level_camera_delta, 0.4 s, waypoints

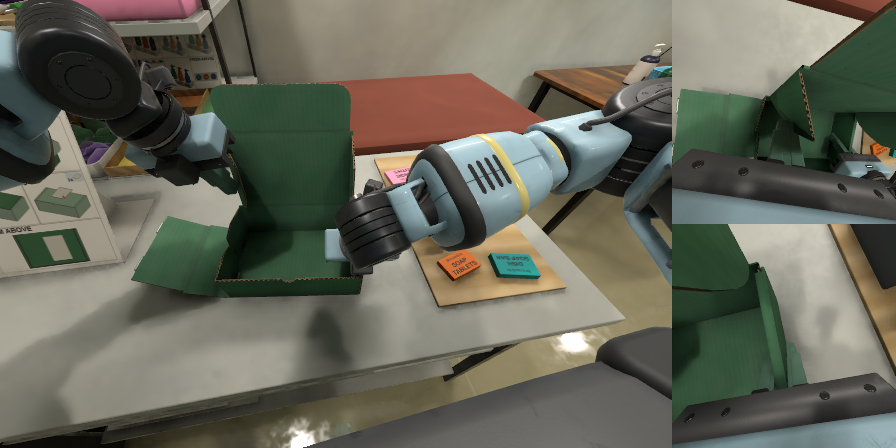R 37 399 279, -1 88 47, 100 0 3, 9. L -174 255 310, 19 92 34, 98 -19 -4, 0. Base. Head -13 48. Camera 423, 0 75 67, 100 0 0

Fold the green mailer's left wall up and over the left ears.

R499500500501500500497 L406512475498502496500 B500500500
